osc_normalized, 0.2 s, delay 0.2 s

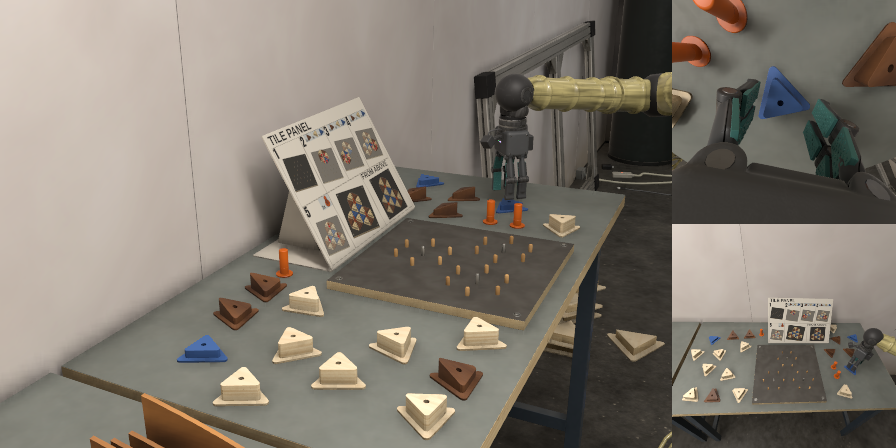R 370 -590 51, 0 0 -100, -5 -100 0, 66. Base. Camera 1169 1013 625, -21 -91 -35, -97 23 -3

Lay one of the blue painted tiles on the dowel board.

[-0.001, 0.003, -0.048, 0.000, 0.000, 0.000, -0.18, 0.000, 0.000, 0.000]
